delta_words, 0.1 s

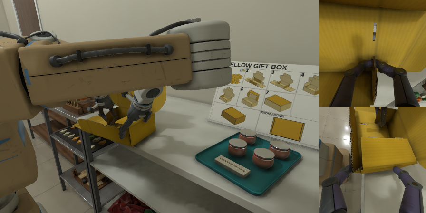R -102 305 640, -29 80 53, 68 -22 70, 97, tips 0 -56 146, 0 58 146. L -237 362 822, 11 96 26, -89 -2 46, 0, tips 0 8 143, 0 -4 144. Base. Camera 1178, -1 33 94, 100 3 0

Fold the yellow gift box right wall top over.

R left 8 away 5 tipnear 4 ccw 3 tipright 3 close 13t500500500i500495501 L left 1 down 13 near 1 tipaway 0t500476486i500537473 B500500500
